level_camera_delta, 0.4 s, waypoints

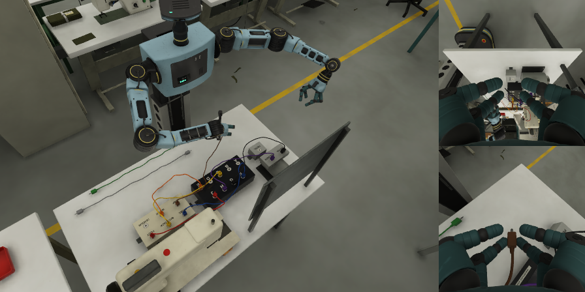R 83 1142 864, 22 79 57, 97 -16 -15, 20, tips 19 -19 109, 19 18 108, -19 13 129, -19 -13 129. L 520 1052 1007, -39 87 -31, 61 -1 -79, 24, tips 19 20 109, 19 -20 109, -19 -21 131, -19 21 131. Base. Camera 1306, 5 83 56, 100 -6 0

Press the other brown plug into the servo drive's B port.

R525449476469487497501t500500500i500500501m500484493r500516493 L500500500500500500499i500500500m500500499r500500500 B500500500
